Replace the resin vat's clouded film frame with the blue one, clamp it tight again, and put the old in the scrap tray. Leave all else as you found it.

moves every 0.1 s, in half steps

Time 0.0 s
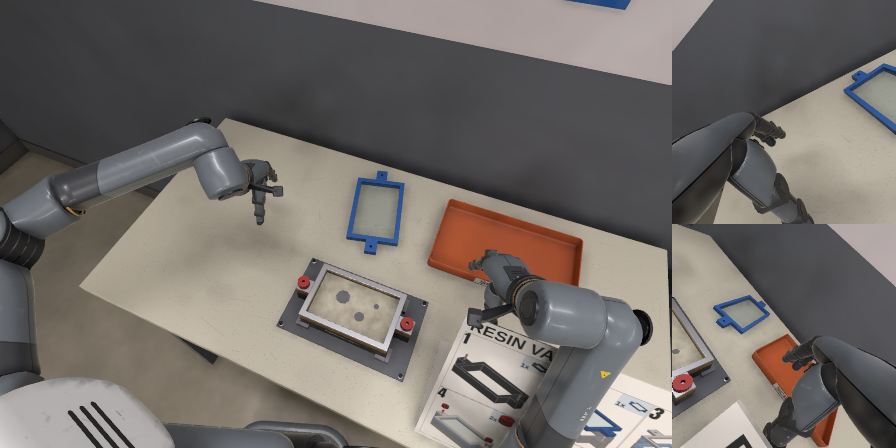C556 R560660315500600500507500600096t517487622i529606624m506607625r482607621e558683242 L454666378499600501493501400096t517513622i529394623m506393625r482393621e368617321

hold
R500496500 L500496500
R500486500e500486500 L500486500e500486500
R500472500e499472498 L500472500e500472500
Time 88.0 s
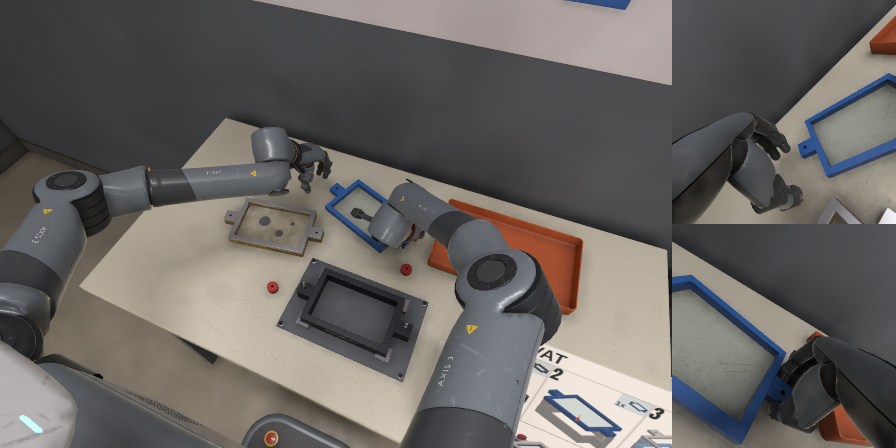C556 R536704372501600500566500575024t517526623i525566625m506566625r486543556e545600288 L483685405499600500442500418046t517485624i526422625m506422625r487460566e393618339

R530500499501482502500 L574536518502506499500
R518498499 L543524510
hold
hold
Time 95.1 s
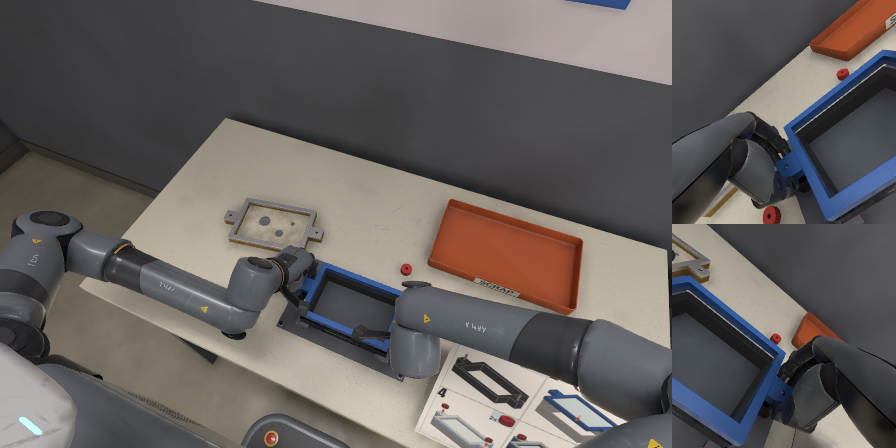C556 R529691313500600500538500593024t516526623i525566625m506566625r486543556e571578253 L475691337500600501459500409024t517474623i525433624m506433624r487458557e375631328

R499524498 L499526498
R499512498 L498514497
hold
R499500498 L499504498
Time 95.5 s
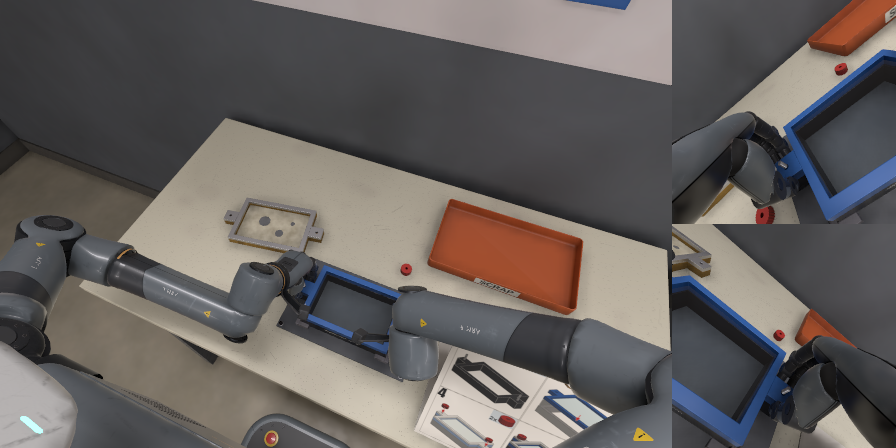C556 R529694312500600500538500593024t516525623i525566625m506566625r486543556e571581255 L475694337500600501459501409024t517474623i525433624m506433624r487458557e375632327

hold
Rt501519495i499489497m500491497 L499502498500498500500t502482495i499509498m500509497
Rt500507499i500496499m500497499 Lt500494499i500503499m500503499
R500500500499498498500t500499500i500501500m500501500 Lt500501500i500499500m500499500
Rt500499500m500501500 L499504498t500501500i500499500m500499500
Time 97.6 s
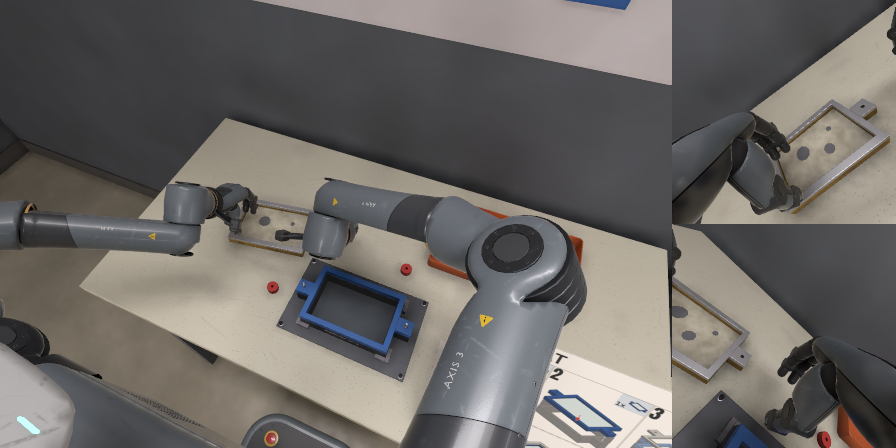C556 R491684361501600499528501596047t517515624i526578625m506578625r487540567e540585290 L436684378500600501470501405046t516485623i526422625m506422625r487460567e350604318

R435512588503494501500 L426514576500492500500
R453526568 L444526559
R473534545503498501500 L464536539501496502500
R488524523 L483526519
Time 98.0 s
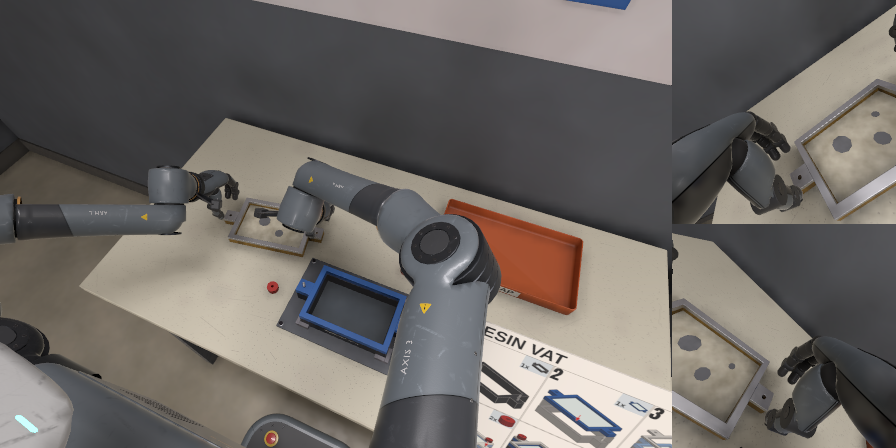C556 R480689376500600499525501597047t517515624i526578625m506578625r487540567e527595297 L423689391499600500474500403046t516485623i526422625m506422625r487460567e350604318

R499508507 L496508505
hold
hold
hold
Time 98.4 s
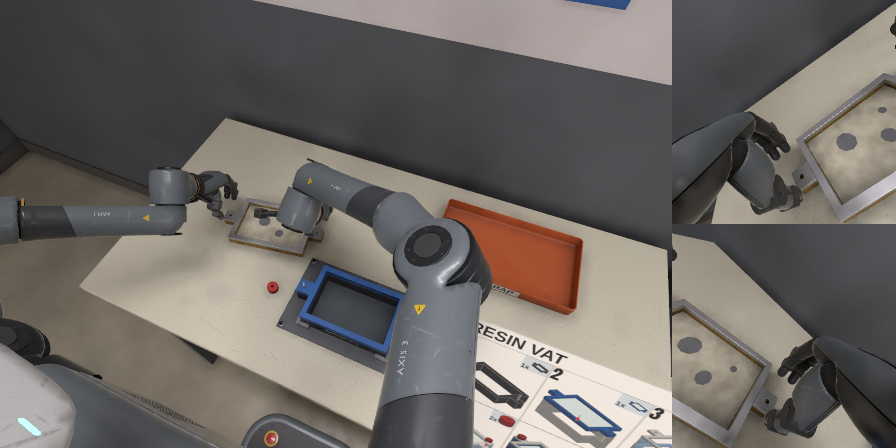C556 R479690376500600500525500597047t517515624i526578625m506578625r487540567e526596297 L423690391499600501475501403046t516485623i526422625m506422625r487460567e350605318

hold
L501500502
hold
hold
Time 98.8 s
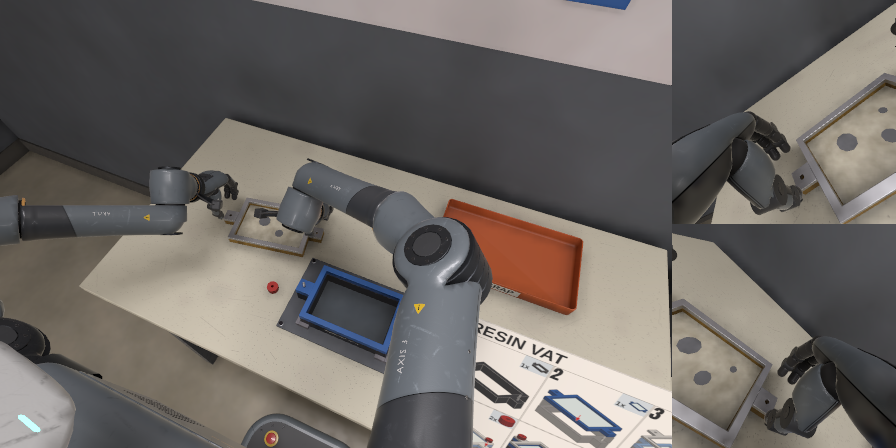C556 R479690377500600500525500597047t517515624i526578625m506578625r487540567e526596297 L423690392499600501475501403046t516485623i526422625m506422625r487460567e350605318

hold
R500518500 L500518500
R501536502 L498536501
R501542502 L500540500
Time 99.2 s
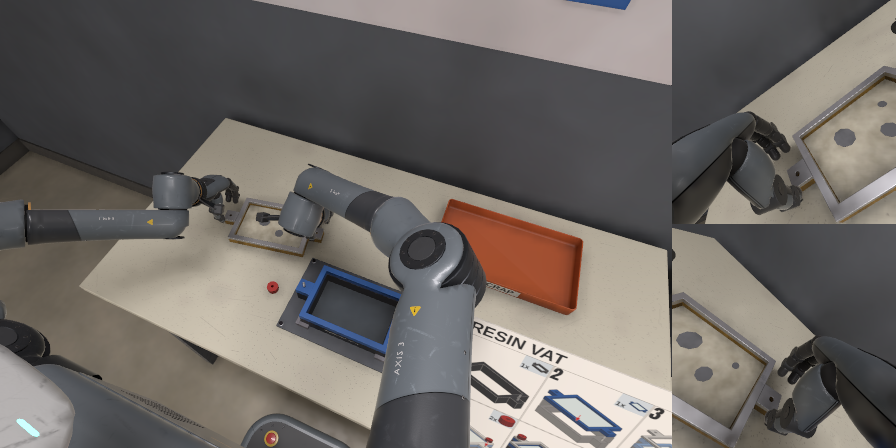C556 R480695377500600500525500597047t517515624i526578625m506578625r487540567e525599297 L423695392499600501475500403046t516485623i526422625m506422625r487460567e351608318

R502538499 L502536499
R503532498500498500500 L499530498
R501524497 L499522498
L500512500
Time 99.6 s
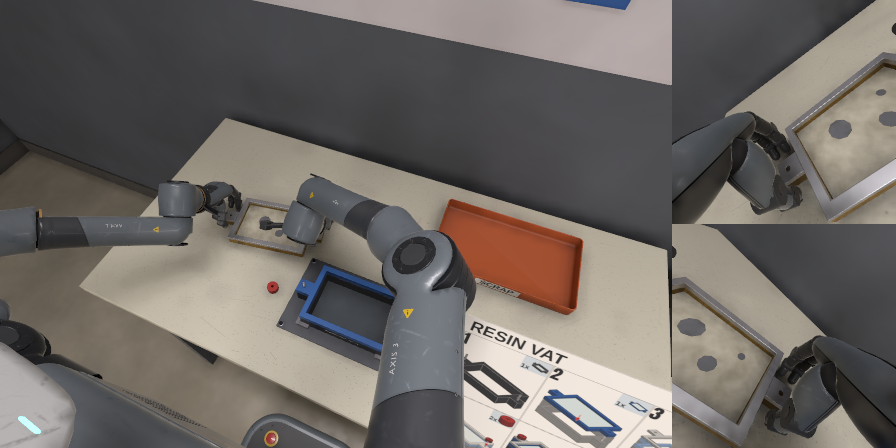C556 R480702377500600500524500597047t517515624i526578625m506578625r487540567e524603297 L423701392499600501475500403046t516485623i526422625m506422625r487460567e352612318

hold
R500500500
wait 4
L500498500
hold
hold
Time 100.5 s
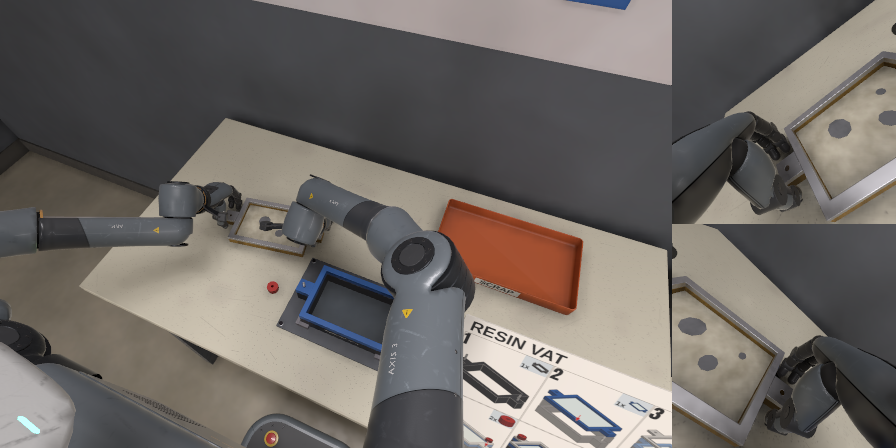C556 R480702377500600500525500597047t517515624i526578625m506578625r487540567e524604297 L423701392499600501475501403046t516485623i526422625m506422625r487460567e352612318

hold
Rt500506500i499494500m500494500 L499500498500498500500t501494500i499505500m500506500
R502500499500498500500t500511500i499488500m500488500 Lt501489500i499511500m500511500
R502500499500500500500t500512500i499487500m500487500 Lt500488500i499512500m500512500
Rt500511500i499487500m500487500 L500500500500502500500t500490500i499512500m500512500
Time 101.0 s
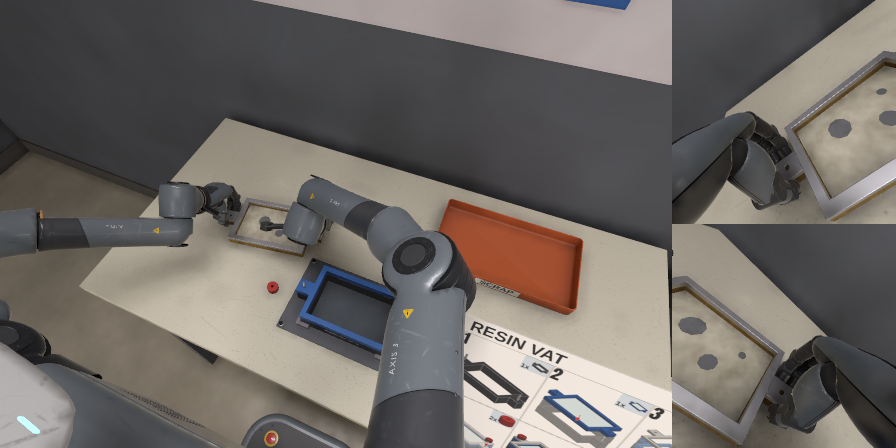C556 R480702377500600500524500597028t517524624i525568625m506568625r487540567e524604297 L423701392499600501476501403028t517476624i526431625m506431625r487460567e352612318

R500500500500502500500t500502500i500497499m500499499 Lt500496500i500502500m500499500
R500500500500502500500t501506498i500497498m500498498r500500499 L499500498500502500500t501496498i500501499m500502498r500500499
Rt501513496i500495497m500496497r500500497 Lt501489497i500503498m500504497r500500497
R500498500t502516495i499492497m500493497 L500496500t501485496i499507498m500508497
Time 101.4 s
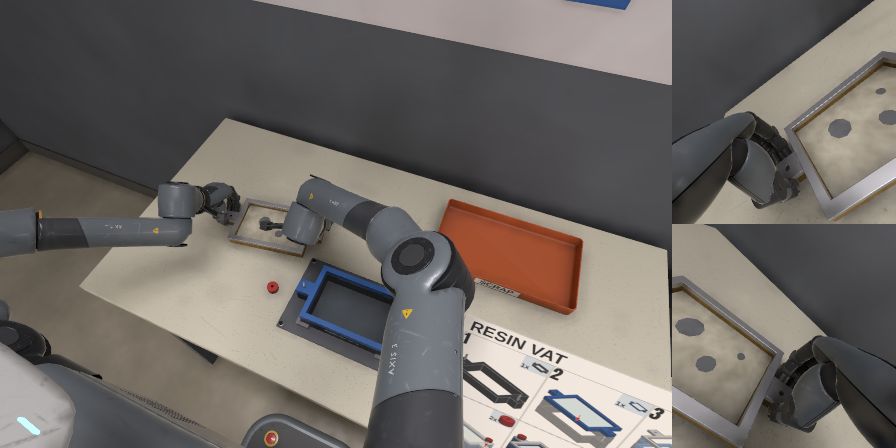C556 R480702377500600500525500597026t517525624i525567625m506567625r487540566e524604297 L423701391499600501474501403026t517475623i525432625m506432624r487460566e352612318

R502482499i499492498r500500497 L503480501500498500500r500500497
R502462496t502515496i499491498m500492497r500500497 L505462497i499508498m500508497r500500497
R514446480r500500497 L516446484500502500500r500500497
R526438460500502500500r500500497 L530436467r500500497e492460498
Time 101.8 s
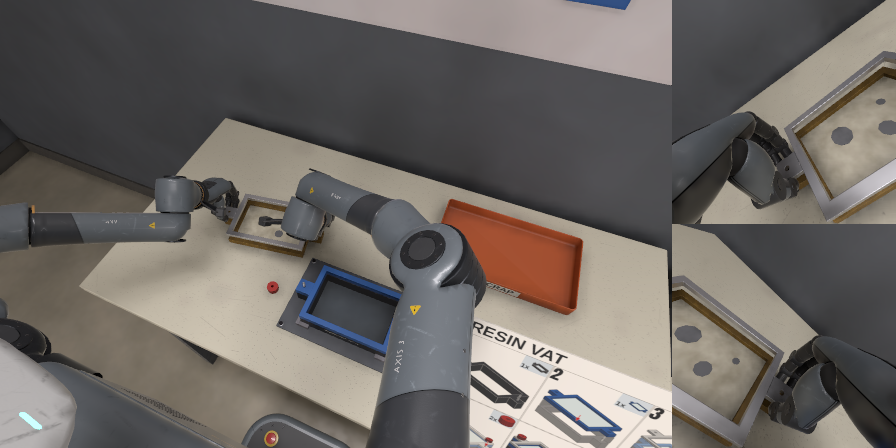C556 R481695375500600500525500597025t517525623i525566625m506567624r487540562e527598297 L424694390499600501474501403025t516474623i525433624m506433624r487460562e350608318

R542444440500504500500 L547442448500504500500t502485496m500508498r500500497
R553458424498506501500r500501497 L559458434500506500500
R562472419498506501500 L566472430500506500500r500499498
R566482417497506499500 L569482431500506500500
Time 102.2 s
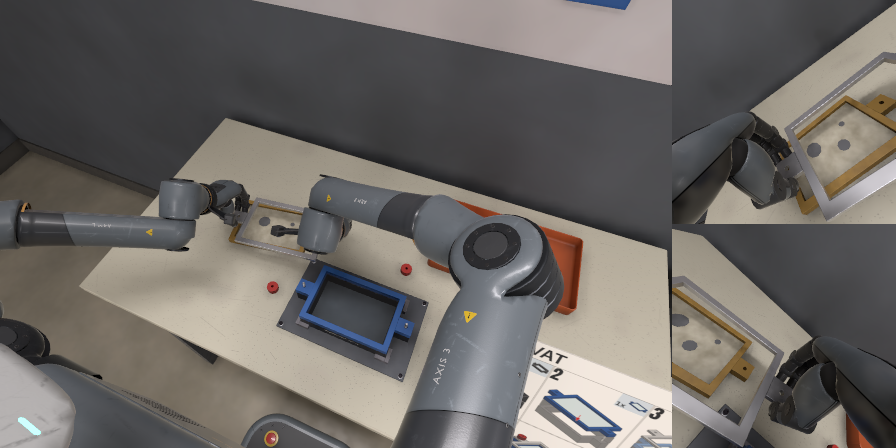C556 R492685361500600501529499596025t517525623i525566625m506567624r487541558e541585290 L436685378499600501471501404025t516474623i525433624m506433625r487460558e350605318

R565486415497506499500r500501498 L568488429500506500500
R565488415500506500500 L568492429500506500500r500499499
R564494413500506500500e552468445 L569494427500506500500e529532523
R563500412497506499500 L569496427498508501500e537532525
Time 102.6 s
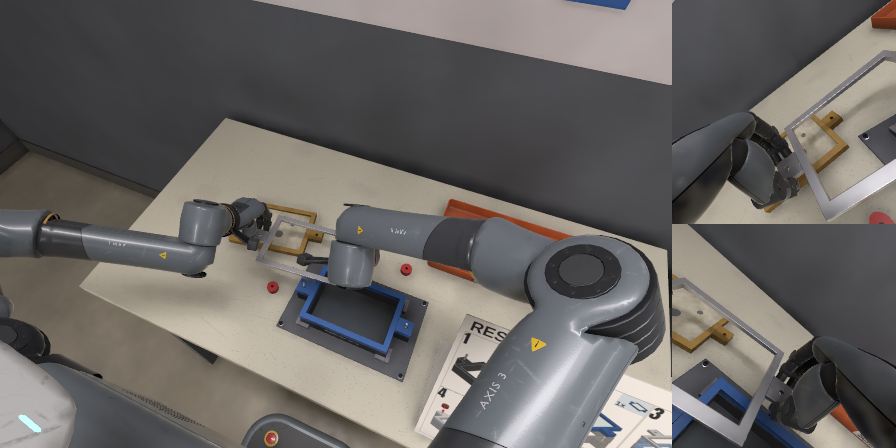C556 R507683342500600501533499594025t517525623i525566625m506567624r487542556e554578278 L451683362499600502467501406025t517474623i525433624m506433625r487458557e355612322

R561502413497506499500 L569498427497508499500e541538523
R561504413497506499500 L569500427499506498500e550546523
R562502414500506500500 L569500427500506500500e554548522
R563500416500508500500 L567500428500506500500e560546521
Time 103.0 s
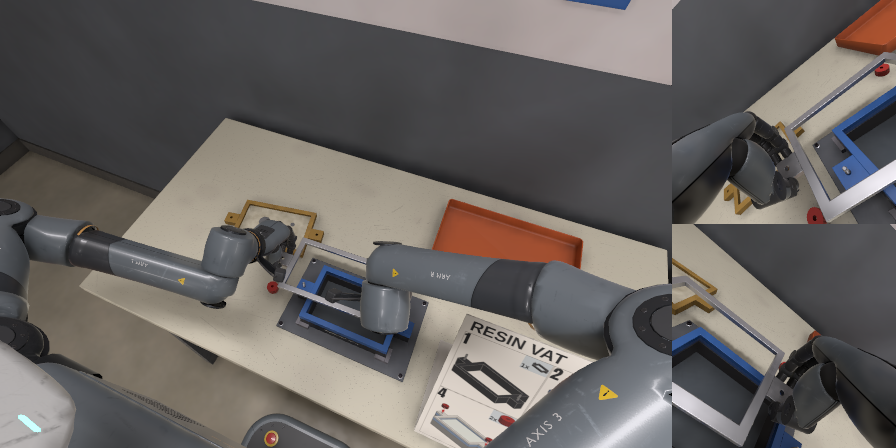C556 R520683324500600501537499593025t517525623i525566625m506567624r487542556e564574263 L466683347499600501462501407025t516474623i525433624m506433625r487458557e365621327

R553500427 L558500440500506500500
R539502443497504499500 L543500455
R522502469 L523500476
hold
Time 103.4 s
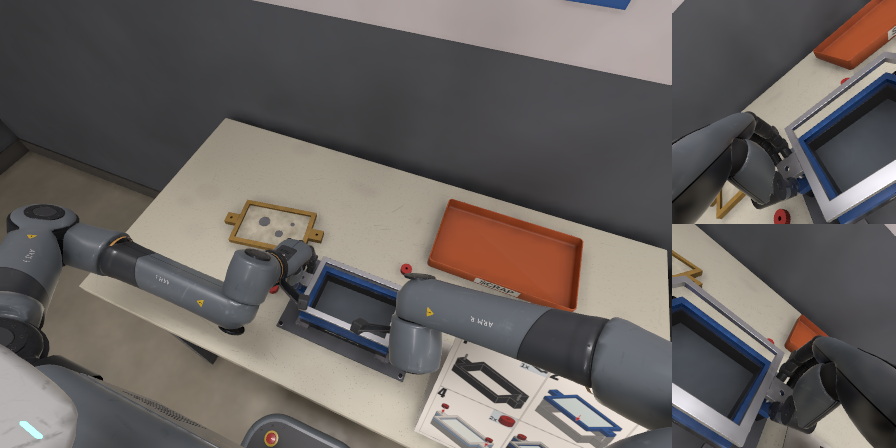C556 R529684312500600500541500591025t517525623i525566625m506567624r487542556e570573251 L476683337499600501460501409025t516474623i525433624m506433625r487458557e375628330

hold
hold
hold
R501498497 L501498497
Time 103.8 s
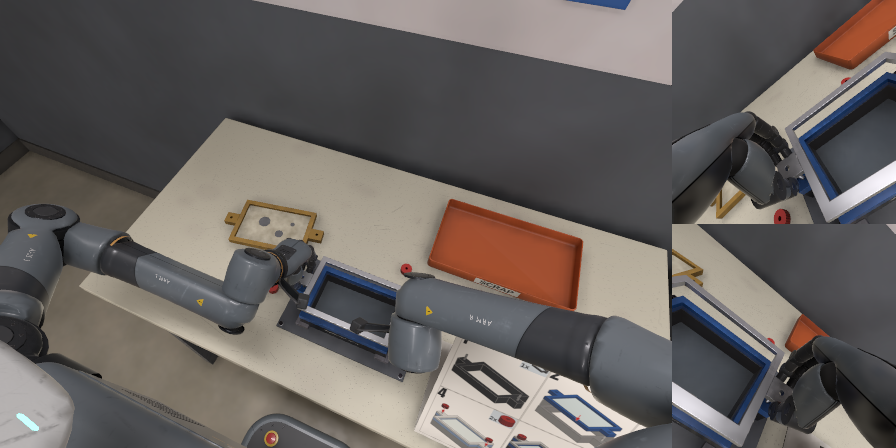C556 R529684312500600500540500591025t517525623i525566625m506567624r487542556e570573251 L475683337499600501460501409025t516474623i525433624m506433625r487458557e375628330

R501504497 L501504497
R500512500 L500514500
R499516503 L498520501
R501514502 L497518499
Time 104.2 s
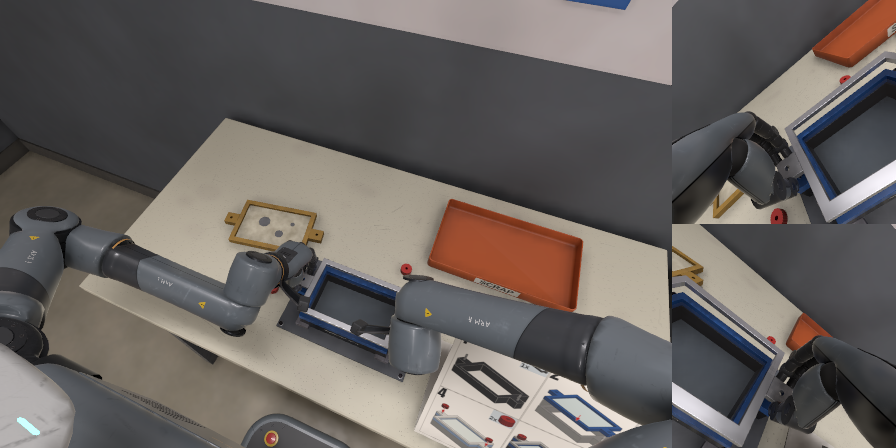C556 R529686312500600500540500591025t517525623i525566625m506567624r487542556e570574252 L475685337499600501460501409025t516474623i525433624m506433625r487458557e375629329

R500512500 L499512498
R500510500 L499506498
R500508500 L499504498
R500506500 L497506499
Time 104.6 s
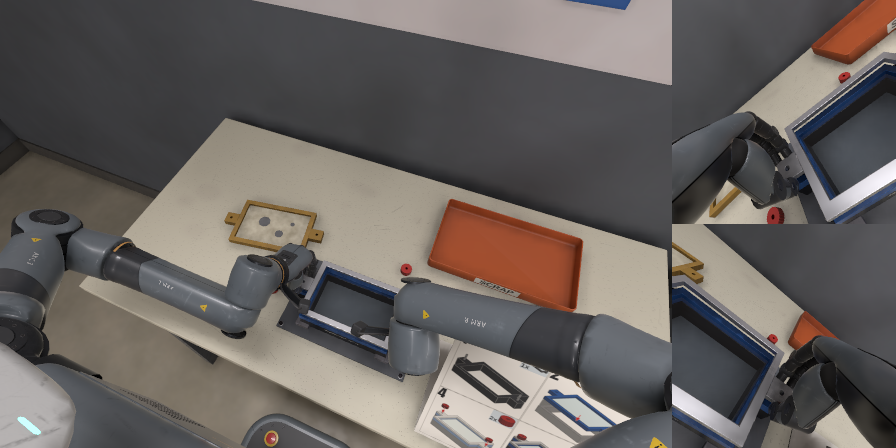C556 R529688313500600500540500591025t517525623i525566625m506567624r487542556e570576254 L475687337499600501460501409025t517474623i525433624m506433625r487458557e375630329

R500504500 L497506499
R500504500 L500506500
R502504499 L500504500
hold
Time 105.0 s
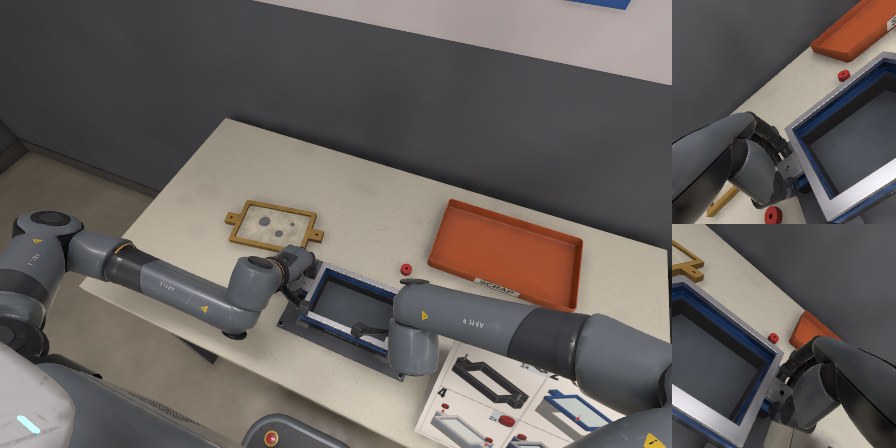C556 R529690313500600500540500592025t517525623i525566625m506567624r487542556e570577254 L475689336499600501460501409025t517474623i525433624m506433625r487458557e375630328

hold
hold
R500508500 L499508498
R499516498 L499518498
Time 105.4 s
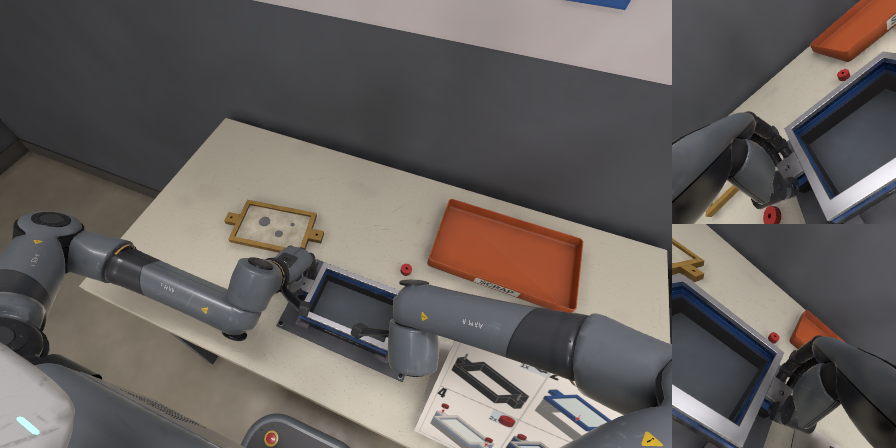C556 R529691313500600500540500591025t517525623i525566625m506567624r487542556e570577254 L475690336499600501460501409025t517474623i525433624m506433625r487458557e375631328

R499512498 L499514498
R500504500
hold
hold
R500500500500498500500t500508498i500495499m500496499 Lt501493498i500504499m500504498
